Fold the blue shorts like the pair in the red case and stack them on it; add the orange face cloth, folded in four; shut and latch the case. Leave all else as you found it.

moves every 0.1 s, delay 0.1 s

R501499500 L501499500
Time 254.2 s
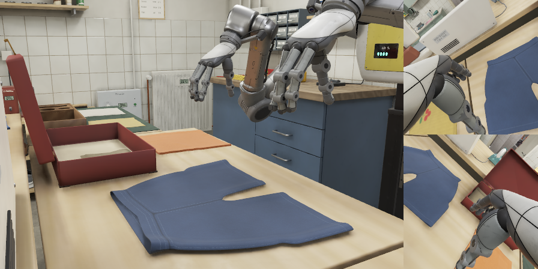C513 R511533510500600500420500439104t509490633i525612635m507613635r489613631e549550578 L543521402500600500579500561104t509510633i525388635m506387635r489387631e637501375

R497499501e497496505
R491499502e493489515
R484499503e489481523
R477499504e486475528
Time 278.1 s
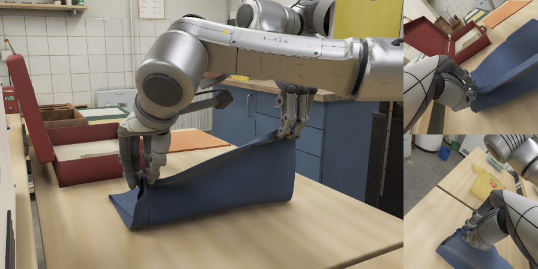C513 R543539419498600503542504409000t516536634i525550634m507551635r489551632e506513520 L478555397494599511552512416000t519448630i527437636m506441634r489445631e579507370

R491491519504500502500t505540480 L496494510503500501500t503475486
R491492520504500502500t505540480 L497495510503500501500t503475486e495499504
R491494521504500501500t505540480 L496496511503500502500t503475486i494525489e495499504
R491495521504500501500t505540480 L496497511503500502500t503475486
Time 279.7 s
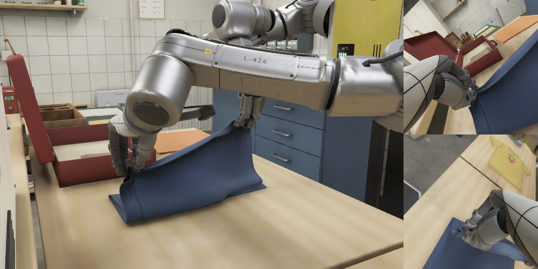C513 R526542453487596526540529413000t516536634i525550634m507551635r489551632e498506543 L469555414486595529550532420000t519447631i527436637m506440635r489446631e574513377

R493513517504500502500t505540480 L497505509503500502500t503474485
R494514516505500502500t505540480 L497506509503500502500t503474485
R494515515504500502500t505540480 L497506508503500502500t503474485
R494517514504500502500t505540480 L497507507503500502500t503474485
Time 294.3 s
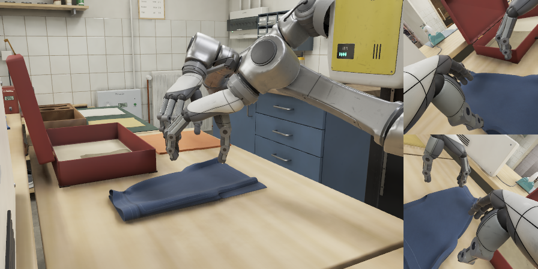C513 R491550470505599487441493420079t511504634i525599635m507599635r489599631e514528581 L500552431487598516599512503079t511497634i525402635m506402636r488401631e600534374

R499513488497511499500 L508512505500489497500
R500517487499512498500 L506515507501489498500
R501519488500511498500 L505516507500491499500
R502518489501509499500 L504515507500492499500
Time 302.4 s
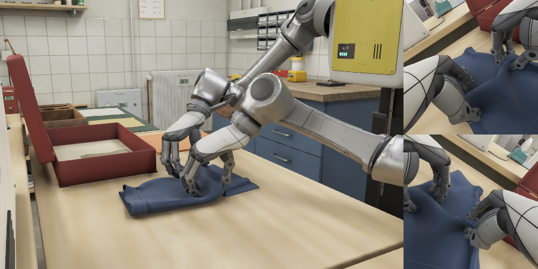C513 R491573460507598484420496440003t518547629i526566635m506567635r489564632e525545568 L503573436492598516596503529040t513482634i525430635m507422635r489422632e602548387

R501503502t502524488i496478491m500487495r500497499 Li500505500m499505500r500506499
Rt502524488r500497500 Lt501495500i500505500r500506500
Rt502524488 L501503500i500505500m500504501r500505500
Rt502524488 Lt501495501i500506500m500504501r500505500
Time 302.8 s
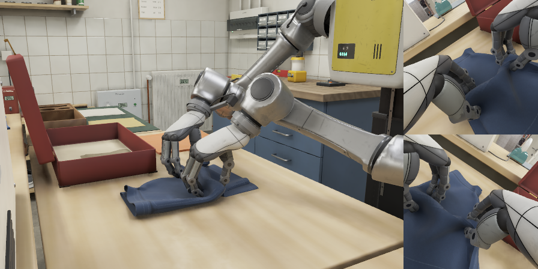C513 R491573460507598484420496440003t518547630i524566635m506567635r489562631e525545568 L503573436492598516596503529032t514478634i525435636m506426635r489428631e602548387

Rt502524488m499486495 L501502500i500506500m500505500r500506500
R501503501t502524488i497477491r500498499 Lt501495501i500506500m500506500r500506500
Rt502524488 Lt501493500i500507500m500506500r500506499
Rt502525487 Lt501491500i499507499m500506500r500507499
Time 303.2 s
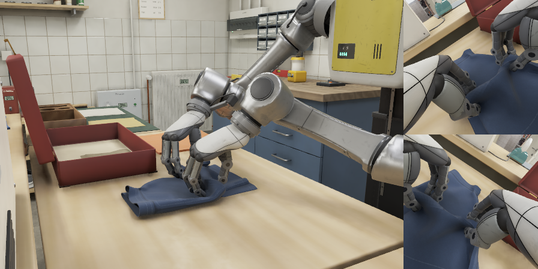C513 R491573460507598484420496440003t518547630i525566635m506567636r488561632e525545568 L503573436492598516596503529022t514475635i525442636m507431636r489434632e602548387

Rt502525487i497477490m500486494r500498500 Lt502491499i499506498m500506499r499506499
Rt502526487 Lt502491499m500506499r500505500
Rt502526487 Lt501496499m499506499r500505500
Rt502526486 Lt501489498i499504499m499503499r500506500
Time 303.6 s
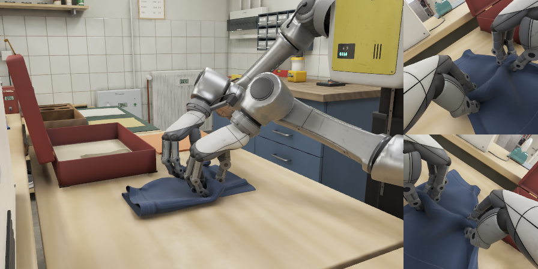C513 R491573460507598484420496440003t518547630i522566636m506566635r488560632e525545568 L503573436492598516596503529012t515469635i525446636m507436636r489441631e602548387

Rt503526486i500476490 Lt503474492i496513495m499507497r500506500
Rt503526486 L502502500t505462484i494520491m499511495
Rt503526486m499486494 Lt505459480i494523488m499512494r500504499
Rt503526486r500499499 L501503500t505460481i494523488m500509496r500508496
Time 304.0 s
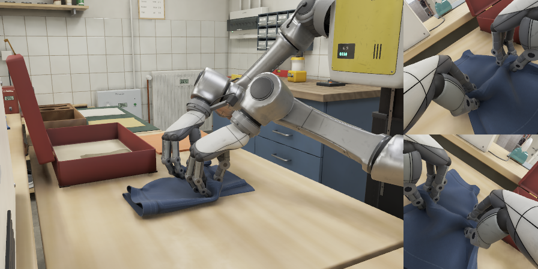C513 R491573460507598484420496440003t518547631i525565636m507566635r488559632e525545568 L503572436492598516596503529005t516465634i525447635m506441634r489445632e602548387

Rt503526486 Lt505460481i493523488m500509496
R501503502t503526486m500485494 Lt505461481
Rt503526486 Lt505460481m500510496
Rt503526486 Lt505460481
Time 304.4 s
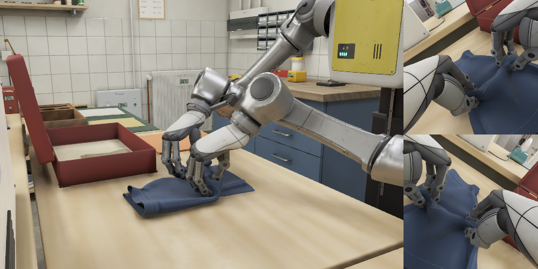C513 R491573460507598484420496440003t518547631i525565636m507567636r488559631e525545568 L503573436492598516596503529003t516464634i526446636m506442634r489448631e602548387

Rt503526486r500499500 Lt505460481
Rt503527486 Lt505460480
Rt503527486 Lt505459480
Rt503527486 Lt505460480m498510495
Rt503527486 Lt505460480
Rt503527486 Lt505460480
Rt503527486 Lt505460480
Rt503527486 Lt505460480
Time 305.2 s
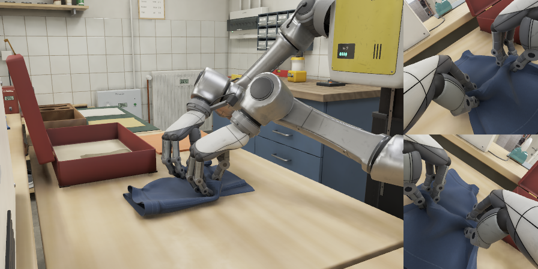C513 R491572461507598484420496440003t518547631i525565636m507567636r488559631e525545568 L503572436492598516596503529003t516463634i526446636m506442634r489449630e602548387

R501502501t503527486 Lt505460480
Rt503527486 Lt505460480
R501503501t503527486 Lt505460481
Rt503527486 Lt505460481
Rt503527486 Lt505460480
Rt503527486 Lt505460480
Rt503527486 Lt505460480
Rt503527486 Lt505460480
Rt503527486i496476490 Lt505460480
Rt503527486 Lt505460480
Rt503527486r500499500 Lt505460480
Rt503527486 Lt505460480
Rt503527486r500498500 Lt505460480
Rt503527486 Lt505460480
Rt503527486 Lt505460480
Rt503527486 Lt505460480
Rt503527486 Lt505460480
Rt503527486 Lt505460480
Rt503527486 Lt505460480
Rt503527486 Lt505460480
Rt503527486 Lt505460480
Rt503527486 Lt505460480
Rt503527486 Lt505460480
Rt503527486 Lt505460480
R501502500t503527486 L502501499t505460480
R501498500t503527486 L502497499t505460480
R501494501500500500500t503527486 L501493500t505460480
R501488501500500501500t503527486 L501488500499499501500t505460480
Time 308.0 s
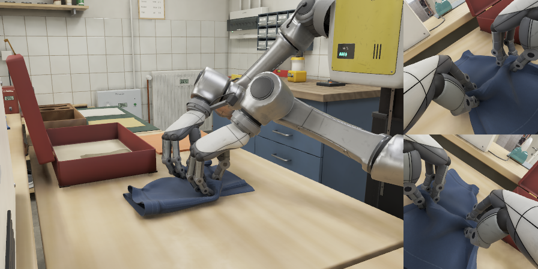C513 R491572460508598484420497440003t518547631i525565636m507566636r488558632e525545568 L503572436492598516596503529003t516463634i526446636m506442634r489449630e602548387

R500484500t503528485 L501484500t505460480
R500482500500500501500t503528485 L501482500499500501500t505460480
R501481500t503528485m499485493 L500482500t505460480
R501482500500500501500t503528485 L500481500499500501500t505460480
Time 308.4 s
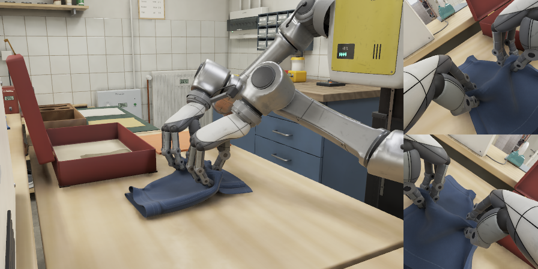C513 R491566460506598484420495441003t518547631i525565636m507566636r488558632e523544568 L503566436491598515595505530003t516463634i526446636m505442634r489450630e600546386

R500482500t503528485 L500481500t505460480
R500481500499500501500t503528485 L501482500499500501500t505460480
R500482500t503528485 L501483500t505460480
R501485500500499501500t503528485 L501484500500500501500t505460480
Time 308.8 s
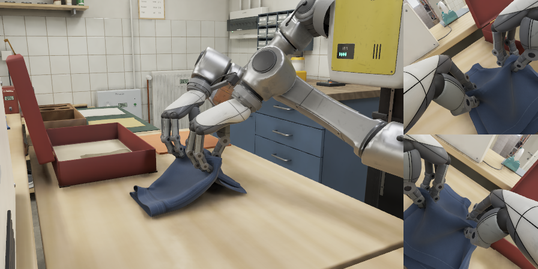C513 R490559460505598483420494441003t518547631i525565636m508566636r488558632e520541567 L503559436489599513595506530003t516463634i526446636m505442634r489450630e597544386

R501488500t503528485 L500487500t505460480e495493496
R501491500500500501500t503528485 L500491500499500501500t505460480
R501494500t503528485 L501494500t505460480
Rt503528485 Lt505460480
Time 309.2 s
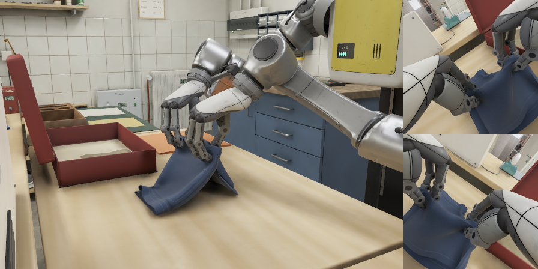C513 R490554460504598483420493440003t518547631i525565636m508566636r488558632e519539566 L502553436488598513595508530003t516463634i526446636m505442634r489450630e595542384

R501498500t503528485 Lt505460480
Rt503528485 Lt505460480
Rt503528485 Lt505460480
Rt503528485 Lt505460480
R500495500499500501500t503528485 L500495501t505460480
R499491500499500502500t503528485 L500490501499500502500t505460480
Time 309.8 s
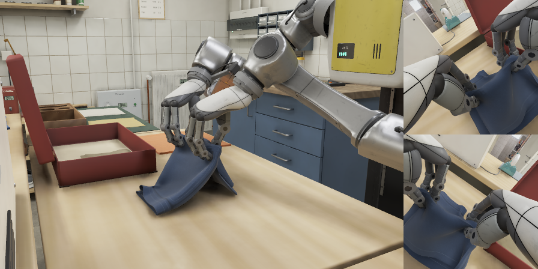C513 R490553460504598483420493440003t518547631i525565636m508566636r488558632e518539566 L502553436488598513595508530003t516463634i526446636m505442634r489450630e595542384

R498485501499500503500t503528485 L499485500499500503500t505460480
R498481501498500504500t503528485 L498482500498500504500t505460480
R498478500497500505500t503528485e493492501 L497478500498501504500t505460480
R497476500497500505500t503528485 L497476501498501505500t505460480
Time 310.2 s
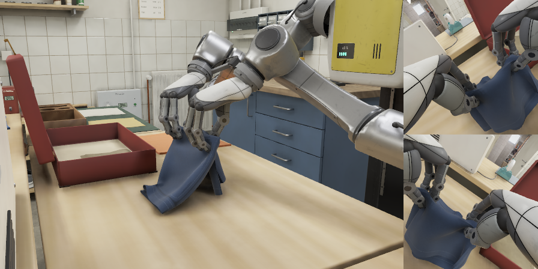C513 R489547460500598481420488441002t518547631i525565636m508566636r488558632e517537566 L501547436484598511595512529003t516463634i526446636m505442634r489450630e593540384

R497475500498500505500t503528485 L497475500497500505500t505460480
R497475500498500505500t503528485 L497475500497500505500t505460480
R497475501497500505500t503528485 L497475500498500505500t505460480
R497475501497500505500t503527485 L497475500498500505500t505460481
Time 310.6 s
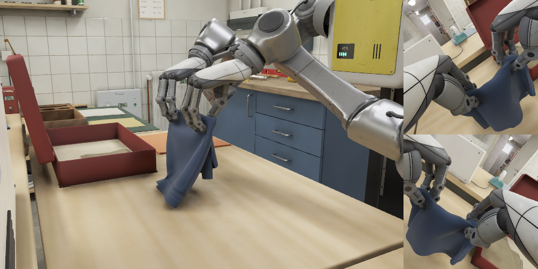C513 R487537460492597477422480441002t518547631i525565636m508566636r488558632e514534565 L499537435477597507594520528003t516463634i526446636m505442634r489450630e589537383

R496476500498500505500t503527485 L496476501497500505500t505460481e489488497
R496477501498500505500t503527485 L496477502497500505500t505460481
R494479503497500505500t503527485m498484493 L494479503498500505500t505460481m500511495
R492481504497500505500t503527485i496475489 L492481505498500505500t505460481
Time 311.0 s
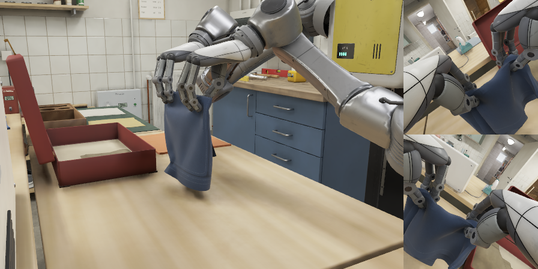C513 R485527460485595473423472442002t518547631i525565636m508566636r488557632e511530565 L497527435470595504592528527003t516463634i526446636m505442635r489450630e584532383

R490483506497499505500t503527486 L490483507497500505500t505460481
R489486508498500505500t503527486 L489486508497500505500t505460480
R487488510498500505500t503527485 L487488510498500505500t505460480
R485490512497500505500t503528485 L485491511498501505500t505460480
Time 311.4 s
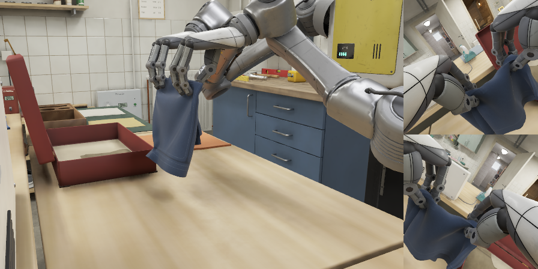C513 R480520462479593470426464443002t518547631i524566636m507565637r488557632e510528568 L492520438463593500590536526003t516462634i526445636m506442635r489450630e579529385

R483493513497500505500t503528485 L483493513498501505500t505460480
R482493514497500505500t503527486 L482493514498500505500t505460480
R482494514497500505500t503527486e503496517 L482493514498500506500t505460480e486494510
R482494514497501505500t503527486 L483494514497500506500t505460480
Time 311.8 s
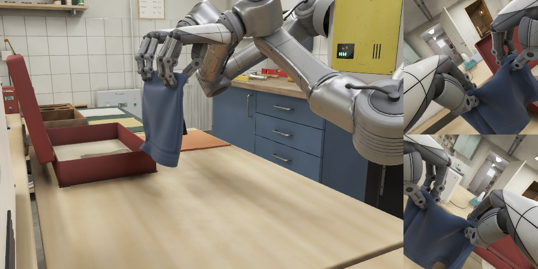C513 R472516467472590466429457444002t518547631i524566636m507565637r488557632e511527574 L484516443457590498587542525003t516462634i526445636m506441635r489451630e573528390

R482495513498500506500t503527486 L483495513497500505500t505460480
R482496514498500506500t503527486 L482496513498500505500t505460480
R482496514497500505500t503527486 L482496514498500505500t505460480
R482497514498501504500t503527486 L482497514498500505500t505460480
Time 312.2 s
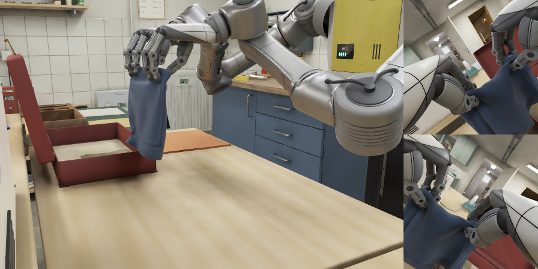C513 R463514473466586463432450446002t518548631i524566636m507566637r488557632e513526582 L475514449451587494584549523003t516462634i526445636m506441635r489451630e567526395

R482498514498501504500t503527486 L482498514499500504500t505460480
R482498514498500504500t503527486 L483499513499500504500t505460480e490495511
R482499514498500504500t503527486r500499500 L483499514498501504500t505460480
R482499514498500503500t503527486 L482499514498501504500t505460480
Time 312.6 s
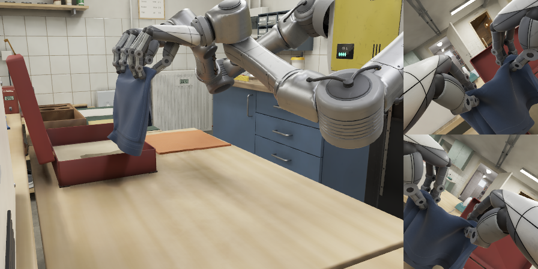C513 R454514479461583461435445448002t518548631i524566636m507566637r488557632e515525587 L466514455446584492581554522003t516462634i526445636m506441635r489451630e562524401

R482500514498500503500t503527486 L482499513499500504500t505460480
R482500514498500504500t503527486 L483499513499500504500t505460480
R482500514499501504500t503527486 L483500514499500504500t505460480
R482500514499501504500t503527486 L482500514498500504500t505460480
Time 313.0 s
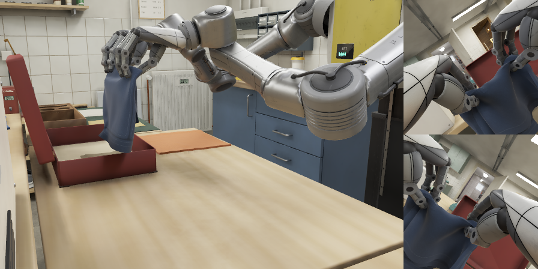C513 R445514485457580458438440449002t518548631i524566636m507566637r488557632e517525592 L458514461442581490578559520002t516462634i526445636m506441635r489451630e558522407

R482499514498500504500t503527486 L482500514498500504500t505460480e490493514
R482500514498500503500t503527485 L483500514499500504500t505460480
R482500514498500503500t503527485 L483499513499500504500t505460480
R482499513498501504500t503527485 L483499513499501504500t505460480
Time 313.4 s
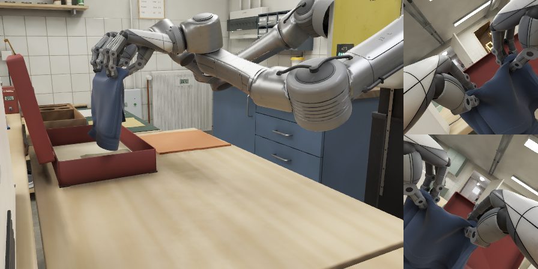C513 R437514491453577457441436451002t518548631i524566636m507566637r488557632e519524595 L449514467438577488575563519002t517462634i526445636m506441635r489451630e553520414

R483499513499501504500t503527486i498473489 L484500512499501503500t505460480
R486500511499500503500t503527486 L486499511499500503500t505460480
R489499509499500502500t503527486 L490499508499500503500t505460480
R493499506499500502500t503528484m500486493 L494499505t505461480m500512494
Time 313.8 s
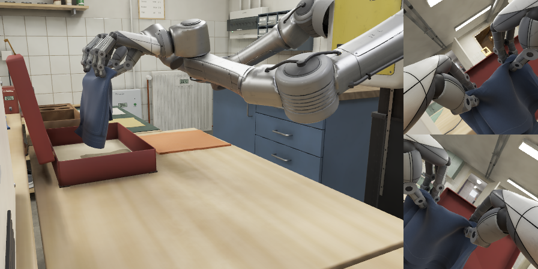C513 R429515497450574455443433452001t518547631i517565636m506564636r488556632e519524597 L441515473435575486573567517002t517462634i526445636m506441635r489451630e550518421

R497498502t503529484 L497499502t505461480
Rt503529484 L500498500500500501500t505461480
Rt503529484i504474489 L502498499t505461480
R502499500500501500500t503529484m500486493 Lt505461480
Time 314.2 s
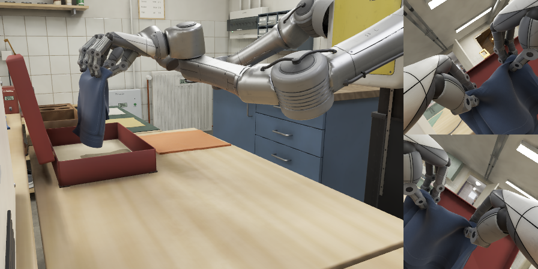C513 R426515498449573454445431453001t518547631i517565636m506564636r488556632e519523598 L438515475434573486572568517002t517462634i526445636m506441635r489451630e549517423

Rt503529484r500499500 Lt505461480
Rt503530484m500484493 Lt505461480
Rt503530484 Lt505461480
R502498499t503530484r500499500 Lt505461480
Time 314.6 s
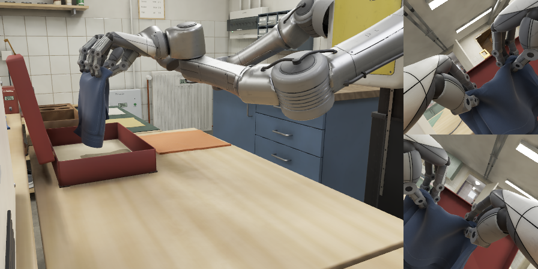C513 R426515499449573455444432453001t518547632i529563636m506565637r488556632e520524597 L438515474433573486571568517002t517462634i526445636m506441635r489451630e549517423

R502497498t504531483m499483492 L503498499t505461480
Rt504531483 Lt505461480
Rt504531483 Lt505461480
Rt504531483 Lt505461480
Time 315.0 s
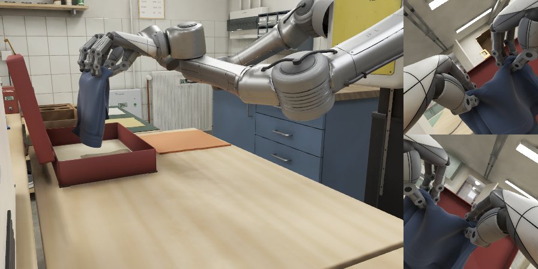C513 R426514498449573455444432453001t518546632i529562636m507565637r488555632e519524597 L439514474433573486571568517002t517462634i526445636m506441635r489451630e549517423

Rt504531483 Lt505461480
Rt504531483 Lt505461480
Rt504531483 Lt505461480
Rt504531483 Lt505461480
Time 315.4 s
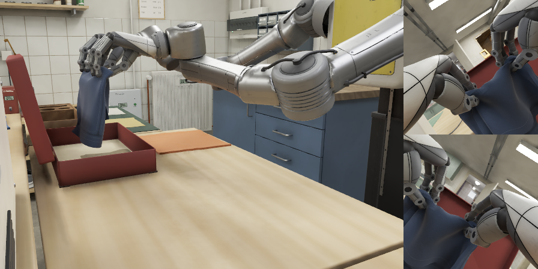C513 R426514498449573455444432453001t518546632i529562636m507565637r488555632e519524597 L439515474433573486571568517002t517462634i526445636m506441635r489451630e549517423

R501499499t504531483 L501499499t505461480
R499500498t504531483 L498500497t505461480
R496501497500499501500t504531483 L496500496499500501500t505461480e498495499
R493501496499499502500t504531483 L494501495499500502500t505461480
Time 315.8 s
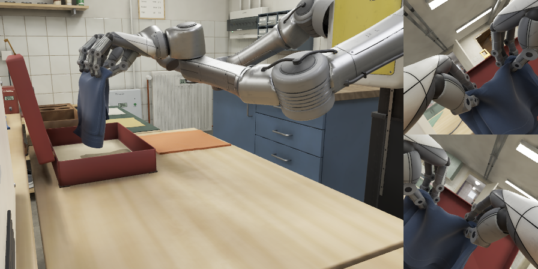C513 R426515498449573455444432453001t518546632i529562636m507565637r488555632e519524597 L438515474433573486571568517002t517462634i526445636m506441635r489451630e549517423

R491502495499500502500t504531483 L492502493499500502500t505461480
R490503494499500503500t504531483 L491502492499500502500t505461480
R490503494t504531483 L491502492499500503500t505461480
R490503494499500502500t504531483 L491502492499500503500t505461480
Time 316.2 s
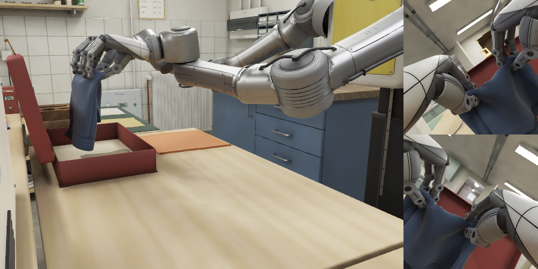C513 R421516496447571453447429454001t518546632i529562636m507565637r488555632e518525593 L434516471432571485570570516002t517461634i526445636m506441635r489451630e549516422

R490502494499500503500t504531483 L491503492499500503500t505461480
R490502495499500503500t504531483 L491503492499500503500t505461480
R491503495499501503500t504531484 L491504493498500502500t505461480
R491506495499501503500t504531484 L492505493498500502500t505461480
